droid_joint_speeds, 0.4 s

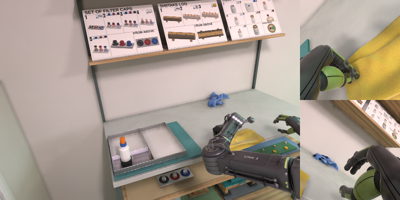R joints 43 54 -80 123 -43 -69 100, 519 -181 86, 82 1 -57, 57 1 82, 31, tips 15 24 124, 24 70 125, 6 70 125, -10 41 66, -21 39 60. L joints 68 29 -77 87 40 -68 57, 599 106 16, 1 0 -100, -100 7 -1, 0, tips 15 -50 124, 25 -48 125, 5 -48 124, -10 -43 56, -22 -42 51. Torso joints 407. Base. Camera -148 694 699, 88 -23 -41, -28 -95 -9

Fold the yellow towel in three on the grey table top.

[-0.14, -0.20, -0.06, -0.11, -0.28, -0.12, 0.04, 0.68, 0.000, 0.000, 0.000, 0.000, 0.000, 0.000, 0.000, 0.000, 0.000, 0.000, 0.000, 0.000, 0.000, 0.000, 0.000, 0.00, 0.00, 0.00, 0.00, 0.00, 0.00, 0.00, 1.00, 0.000, 0.000, 0.000, 0.000, 0.000, 0.000, 0.000, 0.000, 0.000, 0.000, 0.000, 0.000, 0.000, 0.000, 0.000, 0.000, 0.000, 0.000, 0.000]
